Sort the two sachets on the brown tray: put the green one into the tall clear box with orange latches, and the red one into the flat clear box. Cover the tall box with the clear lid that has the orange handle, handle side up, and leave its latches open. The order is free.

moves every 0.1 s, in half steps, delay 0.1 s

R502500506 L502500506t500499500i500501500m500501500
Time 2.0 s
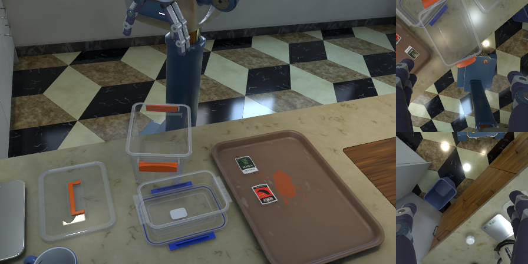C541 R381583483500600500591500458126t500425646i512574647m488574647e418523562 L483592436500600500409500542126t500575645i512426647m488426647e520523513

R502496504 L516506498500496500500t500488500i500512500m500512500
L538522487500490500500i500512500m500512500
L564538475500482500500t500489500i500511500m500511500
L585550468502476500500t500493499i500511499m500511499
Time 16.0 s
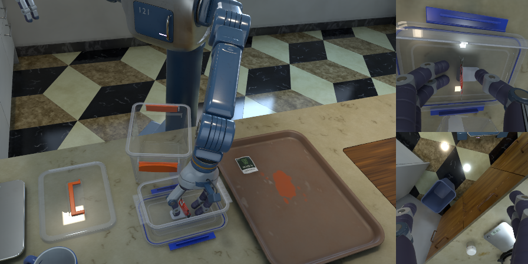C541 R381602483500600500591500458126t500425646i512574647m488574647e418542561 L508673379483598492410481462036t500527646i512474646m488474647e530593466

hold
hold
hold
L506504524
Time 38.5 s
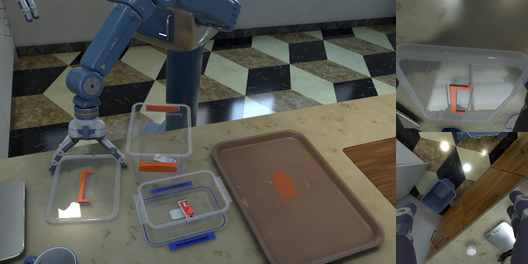C541 R381602483500600500591500458126t500425646i512574647m488574647e418542561 L441680414501595468599503514126t500591635i512405633m488407635e481580493

L500498506t500504497i500495497m500495497
Lt500508493i500494496m500494496
Lt500509491i500498498m500497497
Lt500505495m500498498
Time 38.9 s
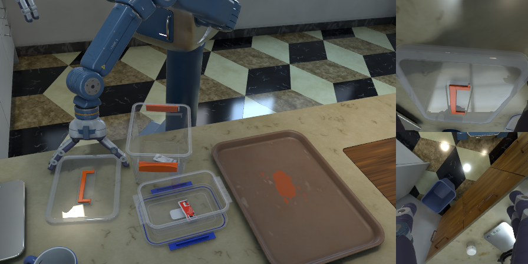C541 R381602483500600500591500458126t500425646i512574647m488574647e418542561 L441680414501595469599503514126t500597630i512400630m488402632e481580493

Lm500499499
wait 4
L500498506
L498498506
hold
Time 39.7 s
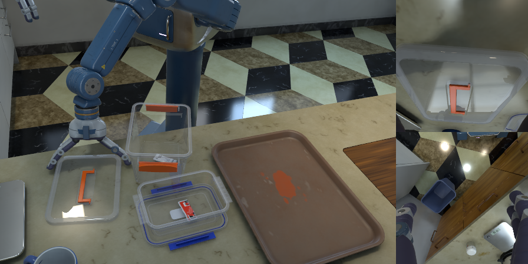C541 R381602483500600500591500458126t500425646i512574647m488574647e418542561 L441680414501595469599503514126t500600627i512402631m488400630e481580493

hold
hold
L504492476504502500500
L509488448508502500500
L515494436510502500500
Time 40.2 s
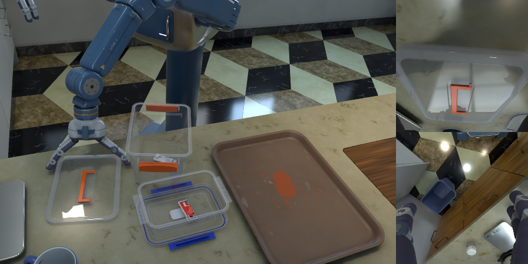C541 R381602483500600500591500458126t500425646i512574647m488574647e418542561 L441679413501595469599503513126t500600627i512402631m488400630e482581492

L521510452510500500500
L518518474508500498500
L516518490506500498500
L514514506
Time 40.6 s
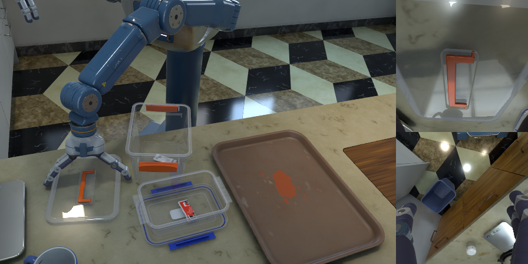C541 R381602483500600500591500458126t500425646i512574647m488574647e418542561 L443680400502597476599502513126t500600627i512402631m488400630e487593481

hold
hold
Lt500495504i500506503m500506503
hold
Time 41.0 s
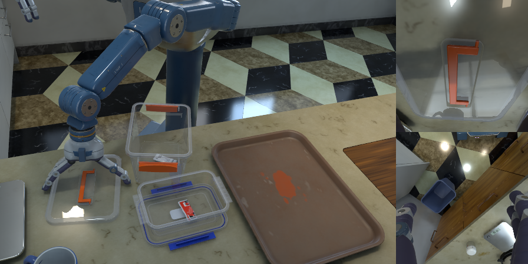C541 R381602483500600500591500458126t500425646i512574647m488574647e418542561 L443681398501597477599502513126t500600627i512402631m488400630e487597480

Lt500495504i500506503m500506503
Lt500497503i500498499m500504502
Lt500502499i500501501m500501501
Lt500496503i500507504m500506504
Lt500488507i500514507m500512506
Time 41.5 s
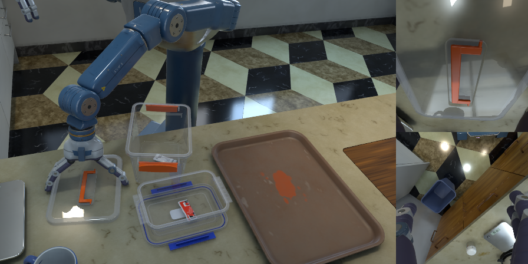C541 R381602483500600500591500458126t500425646i512574647m488574647e418542561 L443680398501597476599502513126t500596631i512407634m488409635e487597480

Lt500483510i500517509m500516508
Lt500485508i500514507m500512506
Lt500486508i500512507
Lt500487507i500511506m500510505
L518508526t500488507
L515498528i500511506m500509505
